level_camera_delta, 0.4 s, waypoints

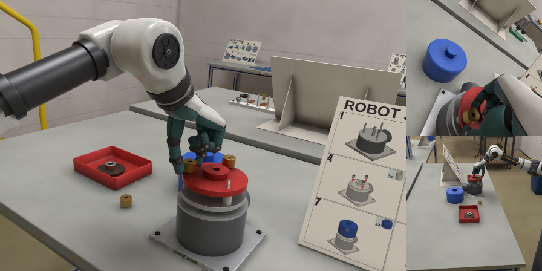R -6 235 521, 0 100 0, 69 0 72, 17, tips 15 24 124, 15 70 125, 7 43 72, -10 40 64, -22 40 57. Base. Camera 387, 3 33 94, 100 -8 0

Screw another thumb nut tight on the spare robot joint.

R502499499500429500501t501499500i500500500m500500502r500500502l500500501
